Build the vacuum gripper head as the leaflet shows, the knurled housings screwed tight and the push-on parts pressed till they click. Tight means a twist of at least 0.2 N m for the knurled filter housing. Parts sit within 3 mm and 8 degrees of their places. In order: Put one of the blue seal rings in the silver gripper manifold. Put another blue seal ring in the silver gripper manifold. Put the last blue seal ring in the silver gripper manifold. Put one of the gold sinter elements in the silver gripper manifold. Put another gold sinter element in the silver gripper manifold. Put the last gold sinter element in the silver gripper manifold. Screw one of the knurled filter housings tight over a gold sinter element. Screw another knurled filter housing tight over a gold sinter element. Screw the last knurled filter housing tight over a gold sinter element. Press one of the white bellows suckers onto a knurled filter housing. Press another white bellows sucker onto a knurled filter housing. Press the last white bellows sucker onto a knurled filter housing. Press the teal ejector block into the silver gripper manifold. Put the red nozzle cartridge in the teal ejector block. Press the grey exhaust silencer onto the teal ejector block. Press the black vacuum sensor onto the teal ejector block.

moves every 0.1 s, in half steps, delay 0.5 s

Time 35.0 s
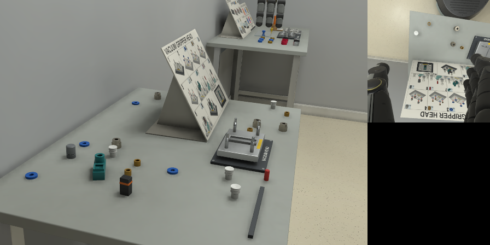C521 R572538604500600500479500402152t500408676i530590678m500590678r470590678e605361577

hold
B504500497
B516500489
B531499478
B544499468
R497504503 B554498462
R501500501 B559498458
B560498458
B556498461
B547498466
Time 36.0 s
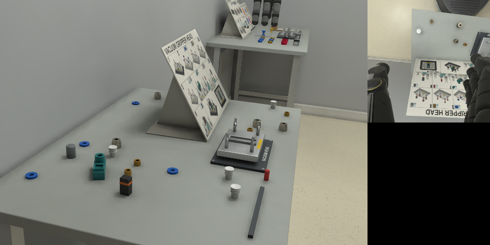C521 R569538610500600500475500403152t500408676i530590678m500590678r470590678e601361580

B534499476
B519500488
R501498496
hold
hold
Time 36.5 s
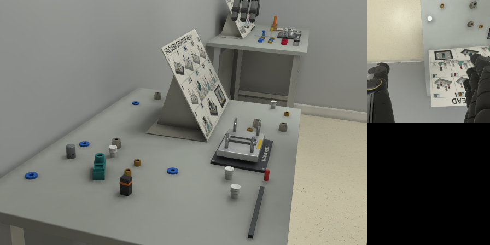C521 R559538632500600500461500408152t500408676i530590678m500590678r470590678e587361597

hold
hold
hold
hold
Ri500503499r500503499
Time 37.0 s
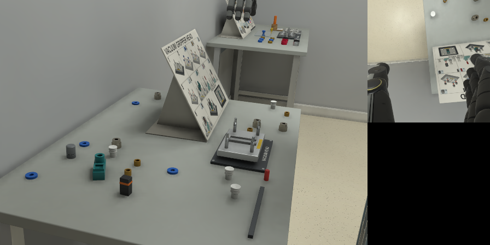C521 R557538637500600500458500409152t500408676i530590678m500590678r470590678e583361603

Ri500513494r500513494
Ri500520490r500520490
Ri500527483r500527483
Ri500521485r500521485
Ri500514489r500514489
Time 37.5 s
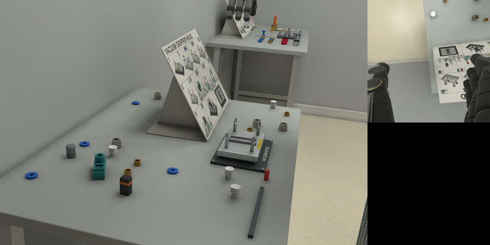C521 R557538637500600500458500409152t500408676i530590678m500590678r470590678e583361603

Ri500507494r500507494
hold
hold
R487500498t500504500m500496500
R469498496500502500500t500507500m500493500
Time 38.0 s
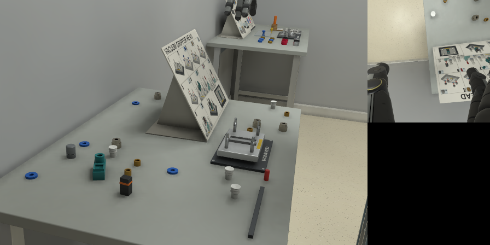C521 R557538637500600500458500409152t500407676i530620661m500590678r470620661e583361603

R447496494500504500500t500510500m500491500
R429496492500506500500t500510499m500490499
R415498492500506500500t500510499m500490499
R404498489500508500500t500508500m500490500
R395498488500508500500t500507500m500490500
R392502486500506500500t500506500m500489500
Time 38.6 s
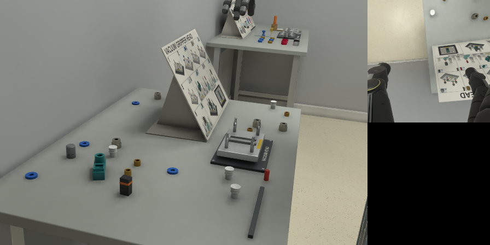C521 R554538636500600500458500409151t500411676i530624657m500586679r470625657e581361603

R390508485500506500500t500507500m500489500
R393514485500506500500t500507500m500489500
R394522483t500508499m500489500
R398532481502502501500t500508500m500489500
R403544479502500501500t500509500m500489498
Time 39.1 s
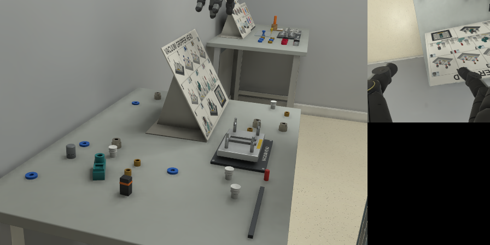C521 R532537634500600500452500412121t500425676i530625657m500570678r470625657e567364599

R412556481502496501500t500509500m500488492e429560487
R421568479502494501500t500509500m500488487e433568489
R427576476502494501500t500509500m500490485e438572493
R434582473501492503500t500509499m500491490e444576494
R437584475501490503500t500510495m500495495
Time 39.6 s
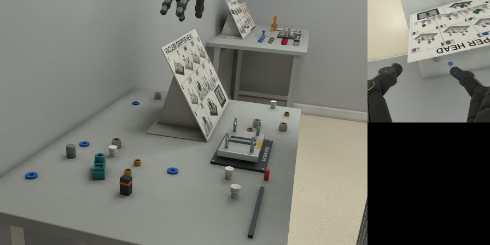C521 R504542630501600500448500414094t500435676i530625657m500553678r470625657e549373594

R441586478502490501500t500511490m500497499
R442588476502490501500t500511486m500496500
R446592476501490503500t500510486
R452594475501490503500t500510491
R455592478502490501500t500506498m500499499
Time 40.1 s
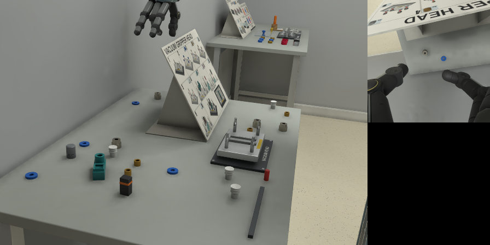C521 R483560624501600500452500412063t500447676i530625657m500534661r470625657e532391592

R458590477502492501500t500500504i500497503m500491497r500497503
R464584479501492503500t500494503i500501500m500499500r500501500
R475574484501494503500t500498499
R484560492502496501500t500502497i500501499m500504501r500501499
R491548496
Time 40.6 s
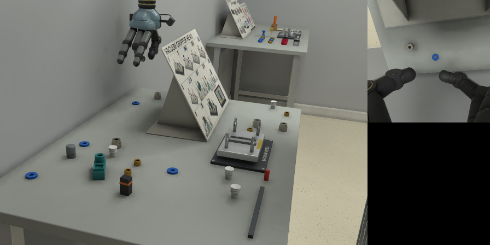C521 R469583618501600500460500408040t500465659i530625657m500529660r470625657e521415590

R497530498
R500514500t500503499
Rt500503500
hold
hold
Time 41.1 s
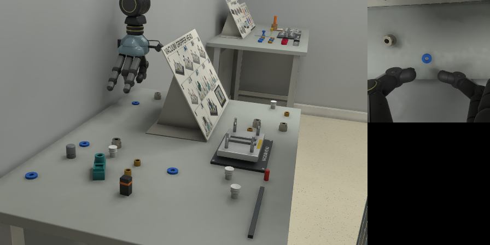C521 R460604613501600500466500406038t500465659i530624658m500527660r470624658e515436587

R502506501
R505518503499498502500
R509534504
R511544505
R505542503
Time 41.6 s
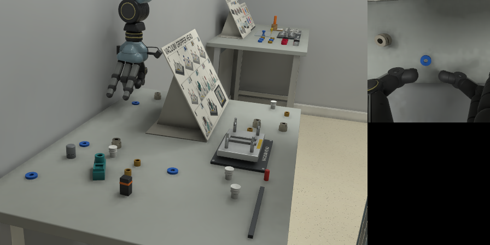C521 R459608613500600500466500406035t500469658i530623659m500528660r470623659e514440586

R502538501
R500530500
R503522499
R500512500
hold
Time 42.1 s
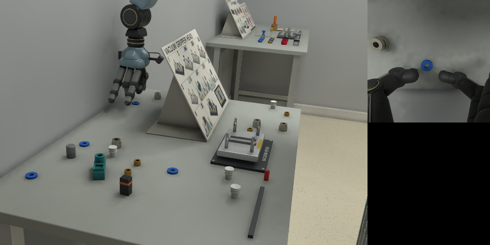C521 R461614614500600500467500406035t500470658i530623659m500528660r470623659e515446587

hold
hold
R499500502t500503500m500496500
Rt500507500m500493500
R499500502t500510500m500490500
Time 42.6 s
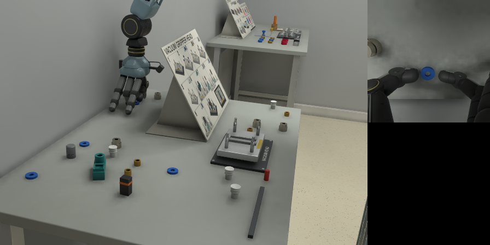C521 R461621614500600500467500406035t500470658i530623659m500528660r470623659e516453587

Rm500495500
Rt500502500m500496500
Rt500499498i500501499m500495497r500501499
Ri500499500r500499500
Rt500501498i500499501m500493497r500499501
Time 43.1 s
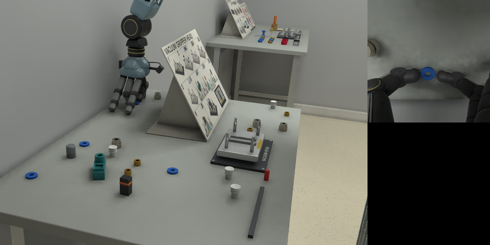C521 R461621614500600500467500406027t500473658i530623659m500523660r470623659e516454587

R502498501t500502499m500496499
R502494501i500501499m500496500r500501499
R500484500t500504499m500495499
R499470497t500505498i500499501m500494498r500499501
R501452491500502500500t500506498i500497502m500493497r500497502
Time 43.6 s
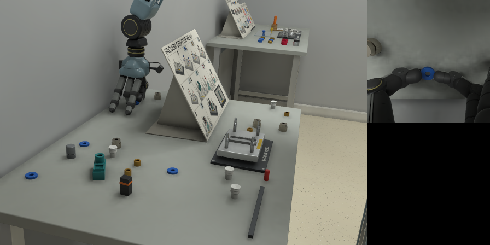C521 R461621614500600500467500406020t500476657i530620661m500519659r470620661e516453587

R505438482m500492497
R511426469500504500500t500506498i500497502m500491496r500497502
R516416458500506500500t500507497i500494504m500489495r500494504e484396473
R517408449499508497500t500508497i500493505r500493505e484390463
R518404440499508497500t500508496i500492505m500488494r500492505
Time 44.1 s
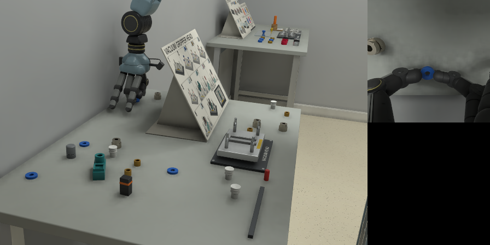C521 R461617614500600500467500406019t500476658i530620661m500518660r470620661e516450587

R523406436499508497500t500509496i500493505m500487494r500493505
R527410434498508499500i500493504m500486493r500493504
R528412432498508499500t500509495i500493504m500485492r500493504
R529414431498508499500i500494503r500494503
R530418429499508497500t500509496i500493504m500486493r500493504
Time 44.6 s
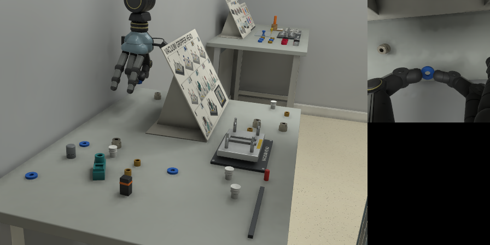C521 R464596604499600500462500408019t500476658i530612667m500518660r470612667e513426583

R534422427499510497500t500508496i500494503m500487493r500494503
R538424424499510497500i500495502r500495502
R542426422498508499500i500497501m500488494r500497501
R547434418498508499500i500498501r500498501
R551446416499508497500
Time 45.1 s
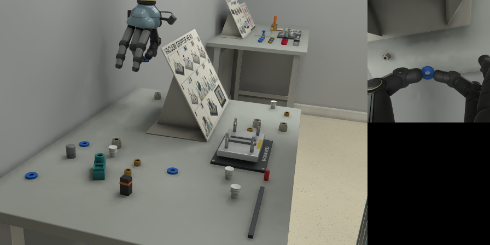C521 R471573586499600500455500411018t500476658i530602673m500518660r470602673e513399571

R557466413499508497500
R561484411498508499500
R567506413498506499500t500507496
R568524415499506497500
R567540417499506497500
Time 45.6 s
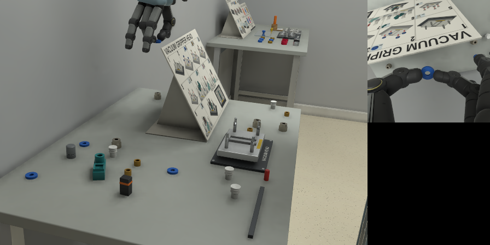C521 R481555568499600501449500414018t500476658i530595676m500518660r470595676e516376556

R564548418
R565554423498504499500
R565558428500504500500
R563564429500504500500e455570459
R561566430500504500500e456576461
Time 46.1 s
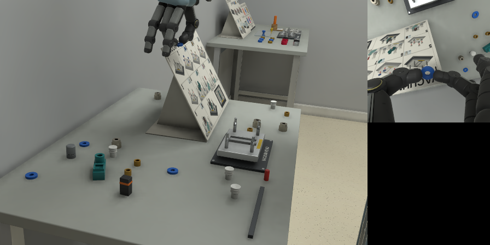C521 R497553546499600500443500418018t500476658i530595676m500518660r470595676e515369541

R558568433
R556570436500504500500
R555574438
R552576443500502500500
R542572454498502499500
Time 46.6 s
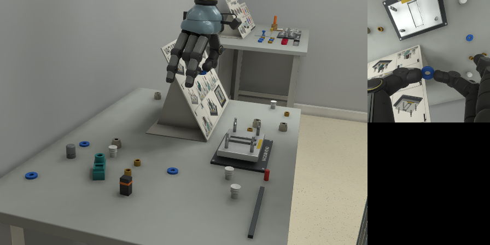C521 R515569524500600500439500420018t500476658i530595676m500518660r470595676e504383527

R529566467
R517556482499502502500
R508544491
R502524497
hold
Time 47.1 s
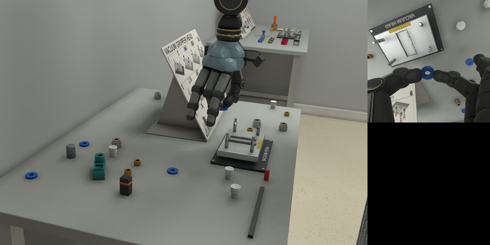C521 R530588508501600501437501422019t500476658i530595676m500518660r470595676e494407515

hold
hold
hold
R500502500
R502504501
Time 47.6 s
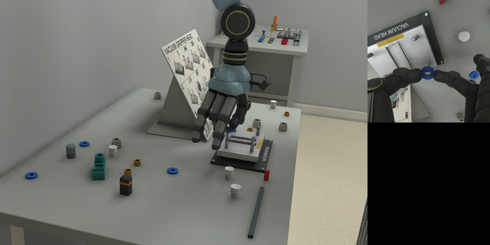C521 R533599504500600500436500423019t500476658i530595676m500518660r470595676e490423512

R502508501
R499510502
R500512500
R500512500
R500510500
R500510500
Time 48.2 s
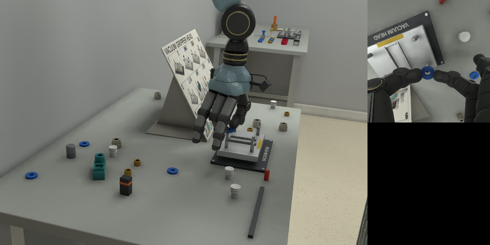C521 R533600504500600500436500423019t500476658i530595676m500518660r470595676e490423512

R500510500
R500512500
R500510500
R500512500
R500498500t500508496m500486493
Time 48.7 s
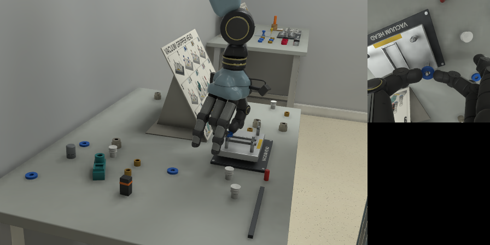C521 R533603504500600500436500423019t500476658i530595676m500518660r470595676e490426512

Rt500509496
hold
hold
hold
hold
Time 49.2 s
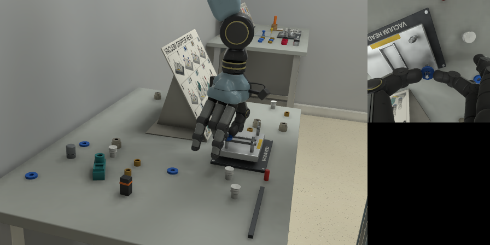C521 R533605505500600500436500423019t500476658i530595676m500518660r470595676e490429512

R500500500
Rt500508496m500487493
R500502500t500507497
R500506500m500488494
R500510500
R500512500
R500510500
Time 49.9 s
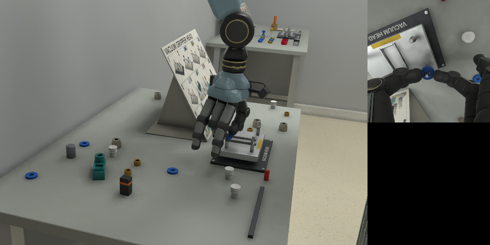C521 R532604504500600500436500423019t500476658i530595676m500518661r470595676e490428512

R500510500
R500510500
R500510500
R500510500m500489494
R500512500
R500512500
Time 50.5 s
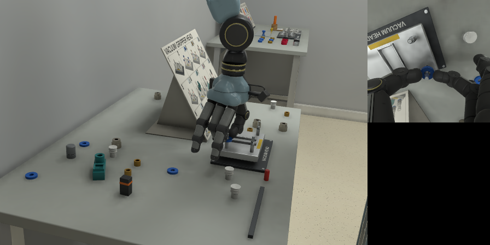C521 R532607505500600500436500423018t500476659i530595676m500518660r470595676e489430512

R500510500
R500510500
R500510500
R500508500
hold
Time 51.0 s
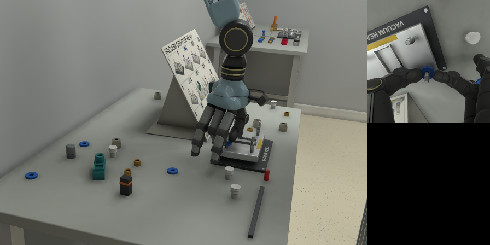C521 R532609505500600500436500423018t500476659i530595676m500518660r470595676e489433512

hold
R500500500t500505498m500492496
Rt500502499m500497499
Rt500499500m500501500
R500498500
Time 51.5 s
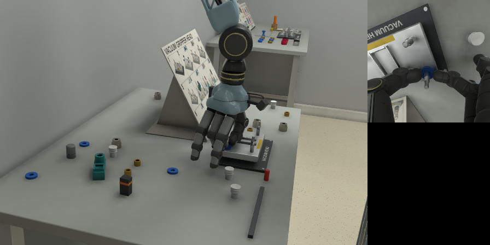C521 R532612505500600500436500423018t500476659i530595676m500518660r470595676e489436512

Rt500498500m500502500
R500496500i500504498m500503500r500504498
R502486501t500496500i500515492m500506500r500515492
R503474499t500493500i500517491m500509500r500517491
R500460500t500495500i500516490r500516490
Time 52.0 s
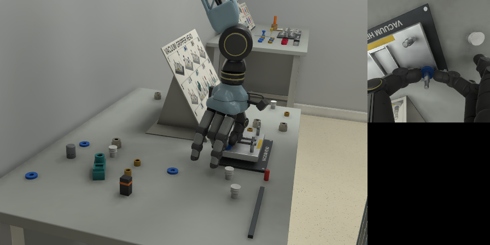C521 R532612505500600500436500423019t500476659i530595676m500518661r470595676e489436512

R497448498t500498500i500515489r500515489
R482442488i500512490r500512490
R462444475i500509493r500509493
R437462461
R419480449
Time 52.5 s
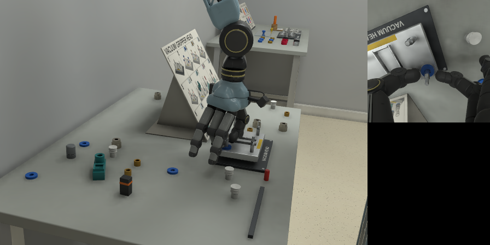C521 R533610505500600500436500423026t500473659i530604672m500522660r470604672e489433512

R410494443
R407502441
R413514447t500500499
R419526452
R438540464
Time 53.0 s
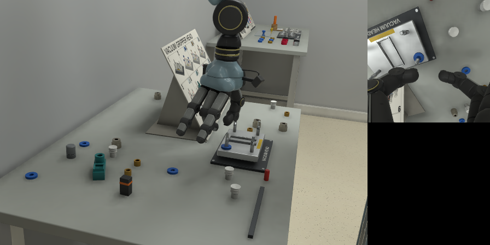C521 R525596500500600500436500423035t500470658i530625657m500528661r470625657e491416506

R460550476
R481550490
R494540498
R499522502
R502508501
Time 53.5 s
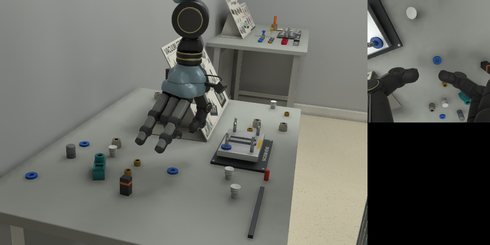C521 R502598486500600500436500423035t500470658i530624657m500528661r470624657e494414489

hold
hold
R502510501
R502524504
R504536505
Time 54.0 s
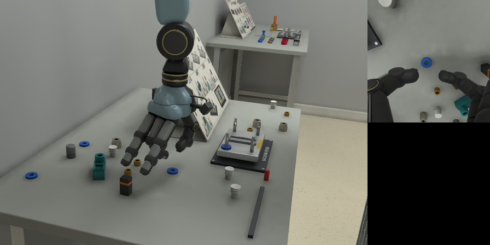C521 R497608483501600500436501423035t500470658i530624657m500528661r470624657e493424485

R504538505
R503536502
R502532501
R500524500
R500516500
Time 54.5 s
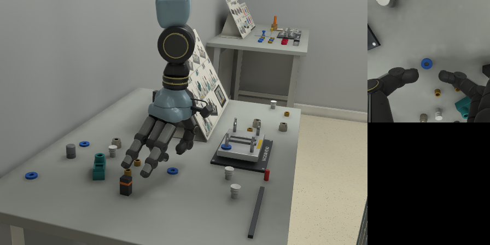C521 R497611483500600500436500423035t500470658i530624657m500528661r470624657e492426486

R500508500
R502502501
hold
hold
R500500500t500502500m500498499
